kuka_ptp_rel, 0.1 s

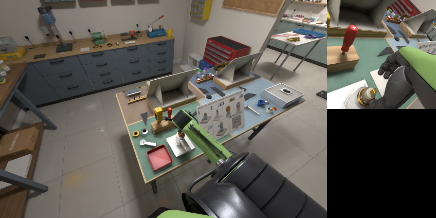R joints -2 33 118 -99 66, 424 -379 194, 0 0 -100, 51 -86 0, 54, tips 15 12 124, 24 81 126, 7 82 126, -10 41 66. Torso joints 887. Base. Head -33 46. Camera 117 -44 804, 58 -38 -72, -55 -84 0

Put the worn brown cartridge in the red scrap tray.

PTP_REL {A1 -1.09, A2 -0.19, A3 -1.17, A4 3.04, A5 -0.86}
